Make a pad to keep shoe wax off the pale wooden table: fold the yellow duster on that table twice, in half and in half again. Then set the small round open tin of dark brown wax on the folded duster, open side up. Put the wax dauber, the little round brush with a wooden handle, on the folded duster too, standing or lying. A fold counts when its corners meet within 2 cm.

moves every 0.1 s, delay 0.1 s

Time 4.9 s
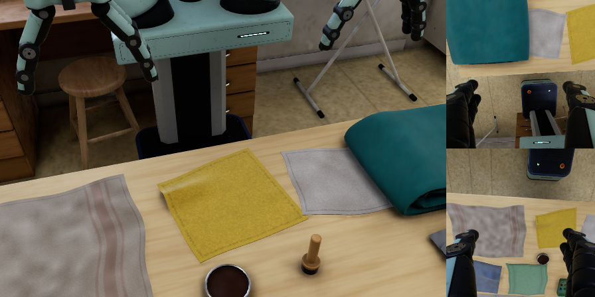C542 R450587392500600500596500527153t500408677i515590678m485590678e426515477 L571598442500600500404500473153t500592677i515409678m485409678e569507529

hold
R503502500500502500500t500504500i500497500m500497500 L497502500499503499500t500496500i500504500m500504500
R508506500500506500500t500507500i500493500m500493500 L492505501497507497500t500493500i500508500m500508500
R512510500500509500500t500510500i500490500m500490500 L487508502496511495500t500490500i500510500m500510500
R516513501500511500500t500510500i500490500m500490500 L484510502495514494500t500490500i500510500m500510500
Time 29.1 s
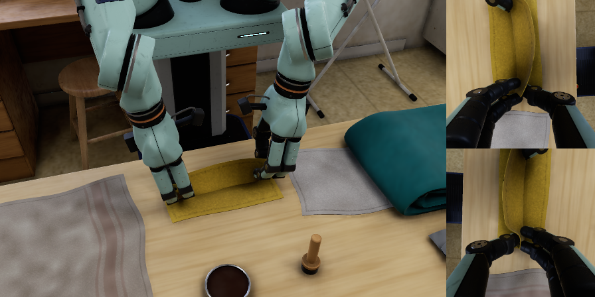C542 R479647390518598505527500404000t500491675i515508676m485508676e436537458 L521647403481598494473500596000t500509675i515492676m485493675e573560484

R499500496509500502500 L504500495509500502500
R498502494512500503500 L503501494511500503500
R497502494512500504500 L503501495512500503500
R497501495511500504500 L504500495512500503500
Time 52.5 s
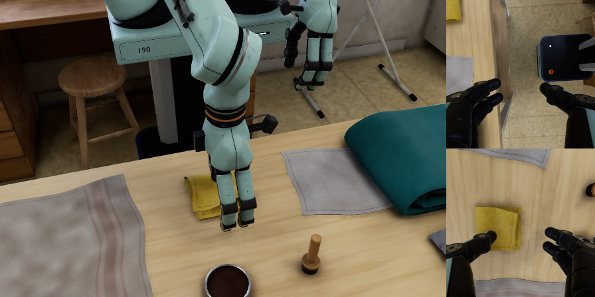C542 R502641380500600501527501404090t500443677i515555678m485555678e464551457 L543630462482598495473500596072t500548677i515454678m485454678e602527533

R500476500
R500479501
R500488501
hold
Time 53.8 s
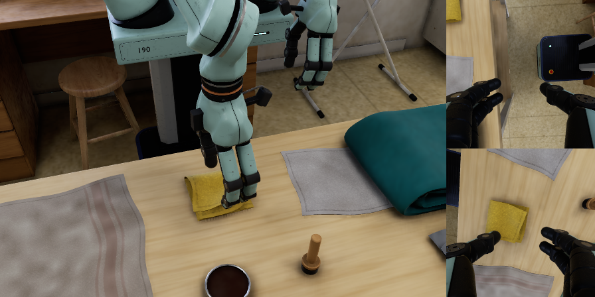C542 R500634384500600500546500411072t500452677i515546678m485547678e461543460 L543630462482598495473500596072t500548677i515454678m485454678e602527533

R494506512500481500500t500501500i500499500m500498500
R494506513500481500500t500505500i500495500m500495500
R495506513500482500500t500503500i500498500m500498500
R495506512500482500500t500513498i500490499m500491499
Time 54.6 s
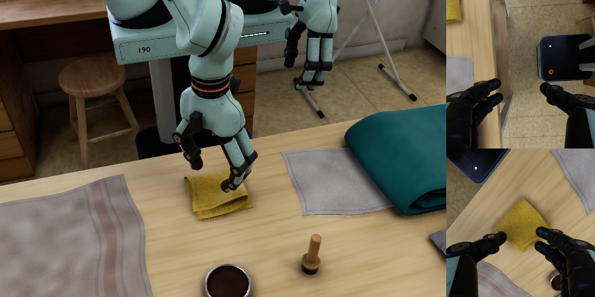C542 R496639393500600500585500447054t500462676i515538678m485539678e453535463 L543630462482598495473500596072t500548677i515454678m485454678e602527533

R501514500
R503513499
R504511497
R503510497
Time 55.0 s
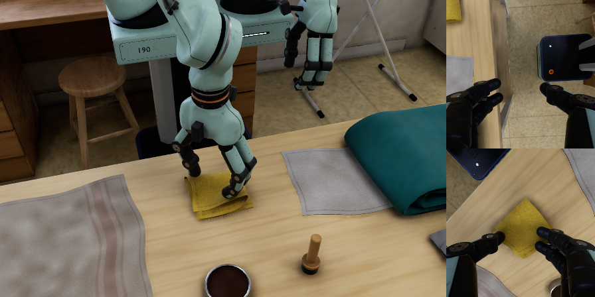C542 R496645394500600500586500450058t500459677i515539678m485539678e453537461 L543630462482598495473500596072t500548677i515454678m485454678e602527533

R503510497
R502509498
R501505499
hold
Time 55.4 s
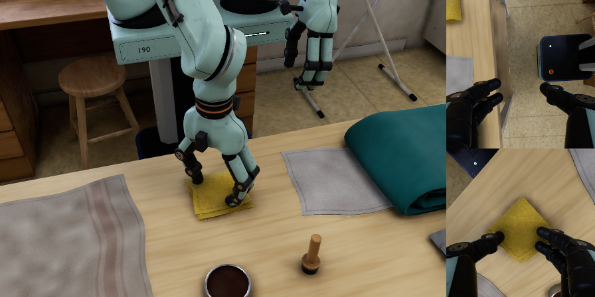C542 R497648393500600500586500449059t500458677i515539678m485540678e455540460 L543630462482598495473500596072t500548677i515454678m485454678e602527533

Rt500502500
hold
hold
R500500499t500503500
R500494499
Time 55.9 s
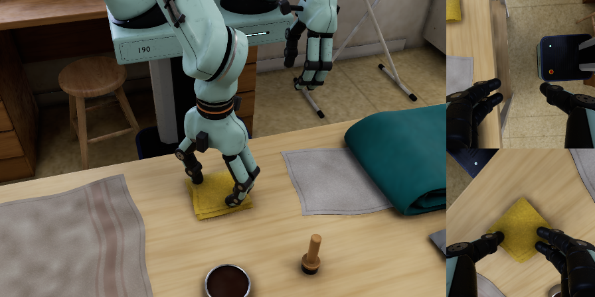C542 R497649393499600501586501449059t500458677i515539678m485540678e455540460 L543630462482598495473500596072t500548677i515454678m485454678e602527533

R500485500
R501477499
R502472495t500499500
R503474490
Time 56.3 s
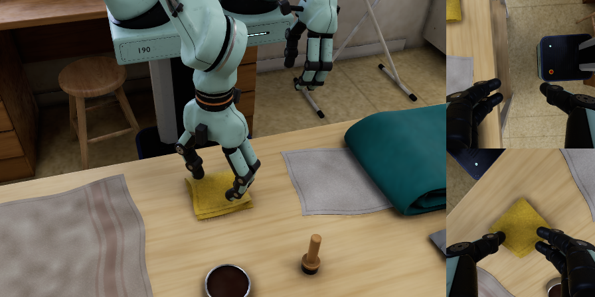C542 R497641392500600500586500450057t500460677i515539678m485540678e454537462 L543630462482598495473500596072t500548677i515454678m485454678e602527533

R502484492
hold
hold
hold
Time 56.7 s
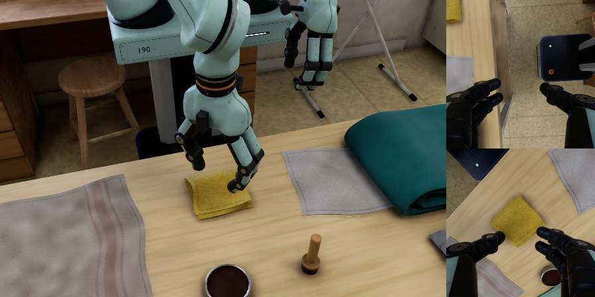C542 R498636389500600500586500450058t500459677i515539678m485540678e454538462 L543630462482598495473500596072t500548677i515454678m485454678e602527533

R501500487496493500500t500498500i500502500m500501500
R501499472492486500500t500495500i500505500m500505500
R501498461488481500500t500491500i500509500m500508500
R501497455486478499500t500489500i500511500m500511500
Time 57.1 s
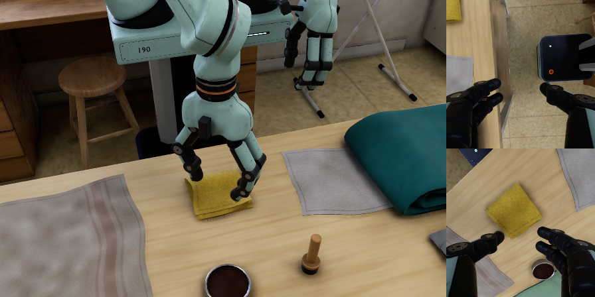C542 R498635382501600493592497462063t500456677i515542678m485542678e455540460 L543630462482598495473500596072t500548677i515454678m485454678e602527533

R501497452485476499500t500489500i500512500m500512500
R501498451485476499500t500491500i500510500m500510500
R501499451485476499500i500506500
R501500453485477499500
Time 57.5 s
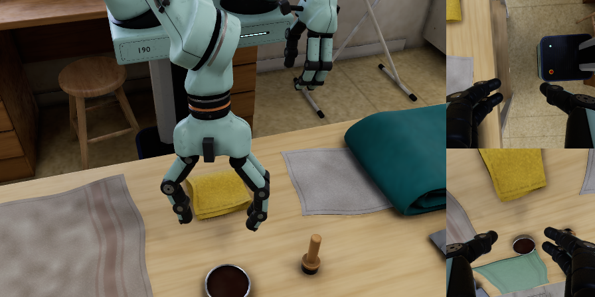C542 R499635361507596474600492497089t500444677i515555678m485555678e453546456 L543630462482598495473500596072t500548677i515454678m485454678e602527533

R502506459488483499500
R504513466492489499500
R505520475495494499500
R505521482
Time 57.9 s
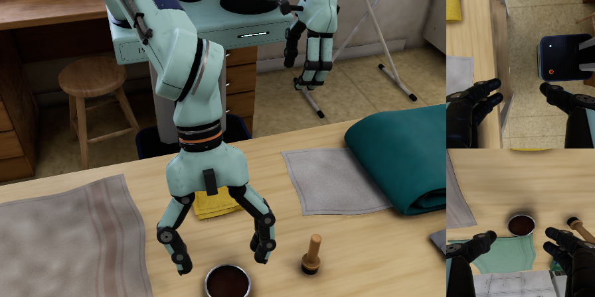C542 R500638345515592464598492521091t500443677i515556678m485556678e452558450 L543630462482598495473500596072t500548677i515454678m485454678e602527533

R503514490
R502505496
hold
hold
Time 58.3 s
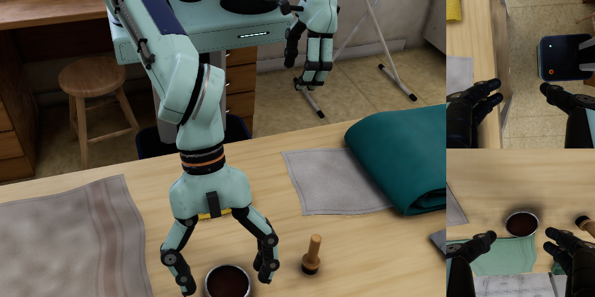C542 R501643341516591462597492521091t500443677i515556678m485556678e454568448 L543630462482598495473500596072t500548677i515454678m485454678e602527533

R501507500
R501514500
R501518500499500500500
R501515499
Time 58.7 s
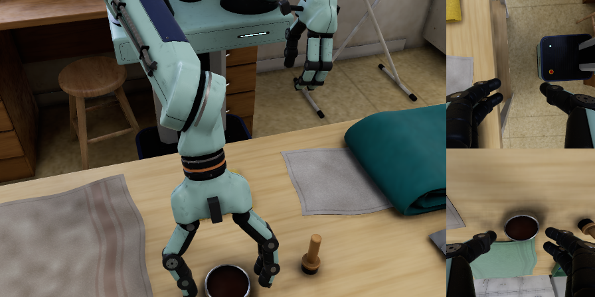C542 R502647341516591462597492521091t500443677i515556678m485556678e454569447 L543630462482598495473500596072t500548677i515454678m485454678e602527533

R501509500
hold
R500503501500500499500
hold
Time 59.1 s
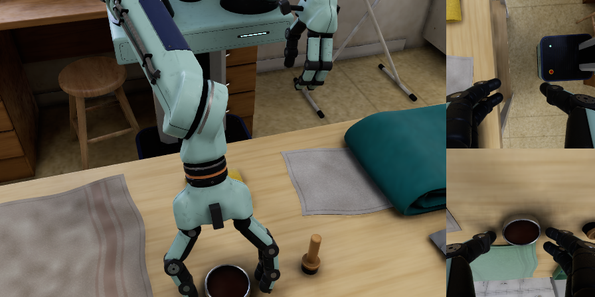C542 R502649341515591461597493521092t500442676i515556678m485556678e454570447 L543630462482598495473500596072t500548677i515454678m485454678e602527533

hold
Rt500502500i500491500
Rt500506500
Rt500512500i500492500
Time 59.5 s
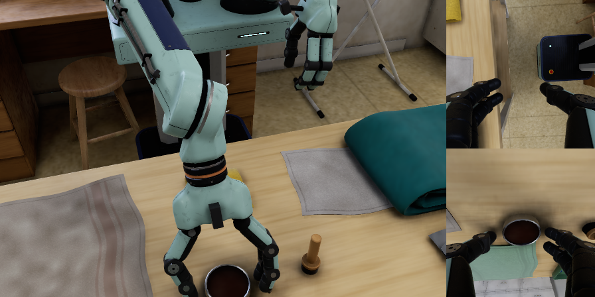C542 R502649341515591460597493522089t500443676i515552678m485556678e454569447 L543630462482598495473500596072t500548677i515454678m485454678e602527533

Ri500493500
Ri500493500
Ri500493500
Ri500494500
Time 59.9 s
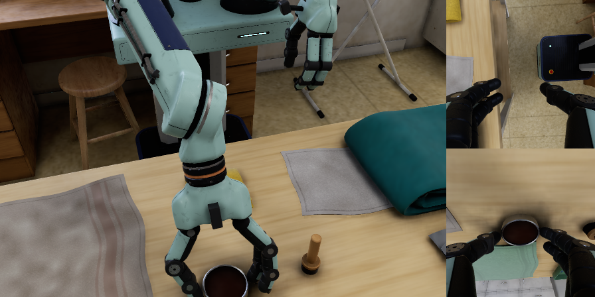C542 R502649341515591460597493521076t500451676i515544678m485556678e454569447 L543630462482598495473500596072t500548677i515454678m485454678e602527533

Ri500494500
Ri500494501
Ri500495501
Ri500496500
Rt500506500i500497500
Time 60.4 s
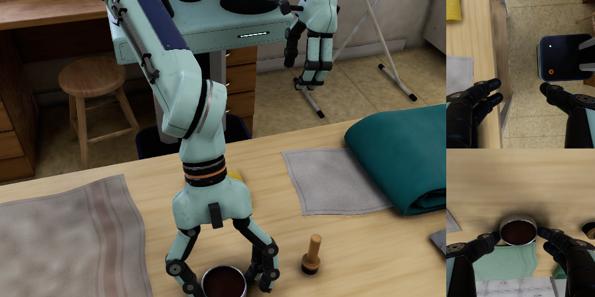C542 R502649341516591461597492521075t500451677i515540679m485556678e454569447 L543630462482598495473500596072t500548677i515454678m485454678e602527533

R500501500t500507500
R500491502
R499478506
R497470513t500506499i500494499
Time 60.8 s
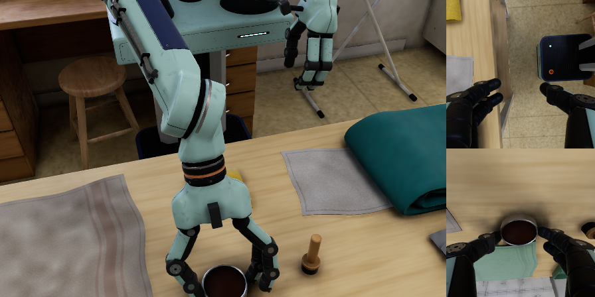C542 R502648341516591461597492521073t500453677i515542679m485556678e453568447 L543630462482598495473500596072t500548677i515454678m485454678e602527533

R496473520t500506499
R496483526t500507499
R495492531t500508499
R495496535
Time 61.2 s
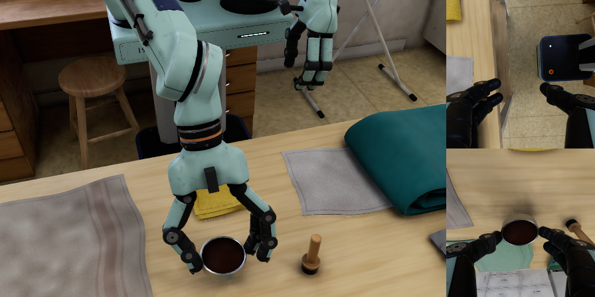C542 R500638351516590461597492521072t500455677i515542680m485556678e447547454 L543630462482598495473500596072t500548677i515454678m485454678e602527533

R495496540t500508499i499493499
R495496544
R494496548
R493497550
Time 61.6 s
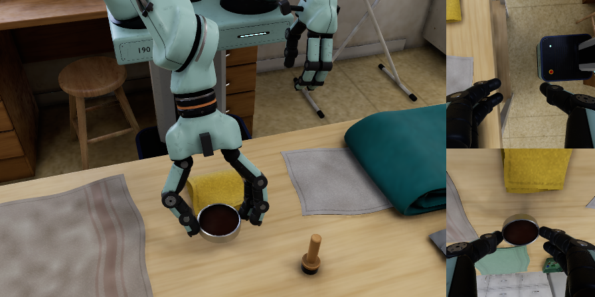C542 R499636365517590460597492521071t500456677i515543679m485556678e444535460 L543630462482598495473500596072t500548677i515454678m485454678e602527533

R493497550
R494497548
R495497541
R496498532
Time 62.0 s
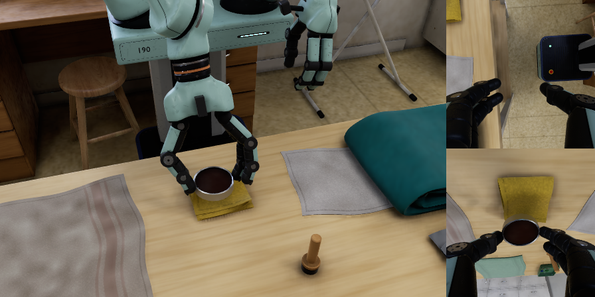C542 R496635386517590460597491521071t500456677i515544679m485556678e441520472 L543630462482598495473500596072t500548677i515454678m485454678e602527533

R498499518
hold
hold
R500500500
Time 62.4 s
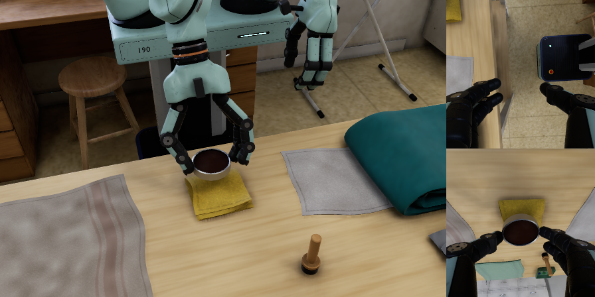C542 R495634395516590461597492521071t500456677i515544679m485556678e441516478 L543630462482598495473500596072t500548677i515454678m485454678e602527533

R499501500
R498508500
R497516499
R497521499
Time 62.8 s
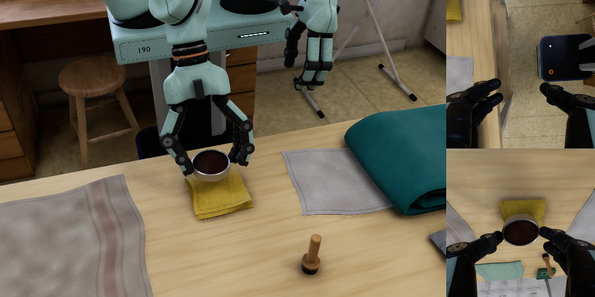C542 R495636395516591461597492521071t500456677i515544679m485556678e441516477 L543630462482598495473500596072t500548677i515454678m485454678e602527533

R498520499
R499516499
R499512499
R500510498
